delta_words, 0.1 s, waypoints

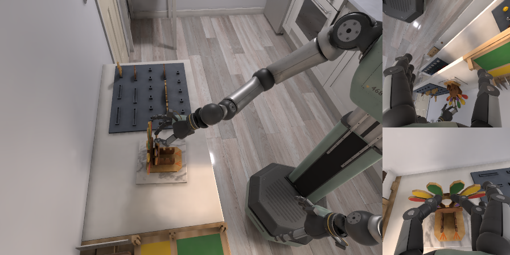R -99 747 491, -83 55 -5, -6 0 100, 16, tips 0 -18 144, 23 78 145, 0 16 146, -23 78 145. L 357 770 192, -31 91 30, -69 0 -72, 126, tips 0 76 145, 23 -74 147, 0 -74 147, -23 -74 147. Base. Camera 954, 3 81 58, 100 -4 0

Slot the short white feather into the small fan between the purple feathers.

R left 3 down 2 near 1 cw 1 close 15t500504499i500500500m500492497r500500500 L right 0 tipaway 0 B499501500
